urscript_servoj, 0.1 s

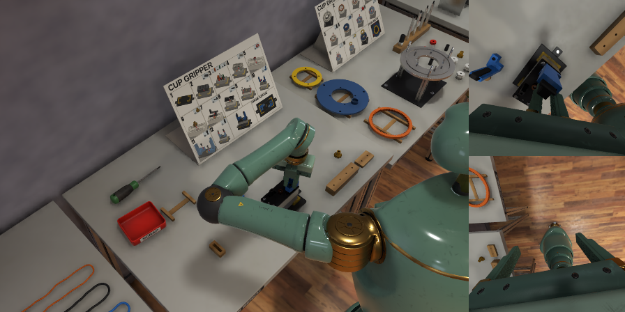R joints 141 84 -111 131 -119 130 -129, 330 -360 233, -1 0 -100, -77 -64 0, 110. L joints 87 57 -76 126 -134 120 -6, 398 234 126, 0 0 -100, -55 -84 0, 15. Torso joints 305. Base. Camera -325 598 1184, 62 -17 -76, -26 -97 0
servoj([2.4593, 1.4645, -1.9341, 2.2845, -2.0798, 2.2675, -2.2467]) # right
rq_move(0) # right
servoj([1.5107, 0.9972, -1.3255, 2.2007, -2.3329, 2.0915, -0.1033]) # left
rq_move(220) # left
set_torso([0.305])
set_base([0.000, 0.000, 0.0000])

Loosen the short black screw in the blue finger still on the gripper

servoj([1.5715, 1.0067, -1.4000, 2.2025, -2.2872, 2.0327, -0.5229]) # left
set_base([0.000, 0.000, -0.0002])
